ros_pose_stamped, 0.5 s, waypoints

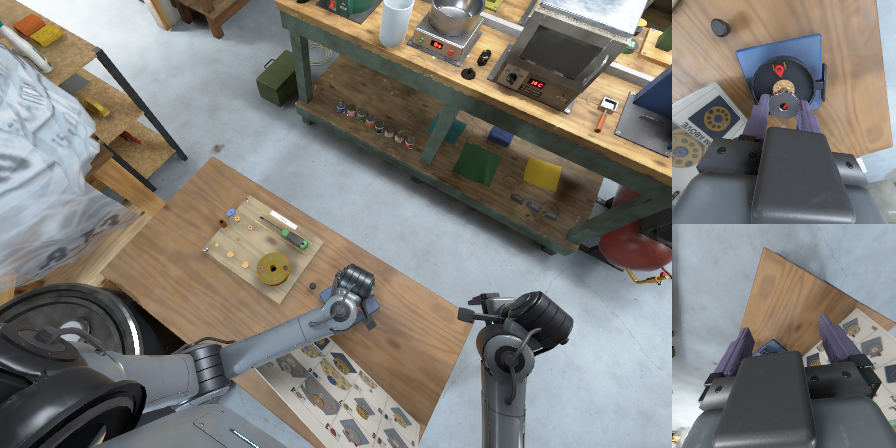R 401 -245 252, 0 0 -100, -86 -51 0, 94. L 343 48 97, 0 0 -100, 66 -75 0, 41. Base. Camera 210 27 965, 33 18 -93, 47 -88 0
right_pose: {position: {x: 0.4012, y: -0.2454, z: 0.2521}, orientation: {x: -0.870, y: 0.492, z: 0.001, w: 0.000}}
right_gripper: {position: 0.0940}
left_pose: {position: {x: 0.3427, y: 0.0484, z: 0.0972}, orientation: {x: -0.935, y: -0.355, z: 0.000, w: 0.001}}
left_gripper: {position: 0.0409}
base: {forward: 0.0000, left: 0.0000, turn_left: 0.000}

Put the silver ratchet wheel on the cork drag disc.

left_pose: {position: {x: 0.3421, y: 0.0483, z: 0.0880}, orientation: {x: -0.935, y: -0.355, z: 0.000, w: 0.001}}
left_gripper: {position: 0.0311}
base: {forward: -0.0001, left: 0.0000, turn_left: 0.000}
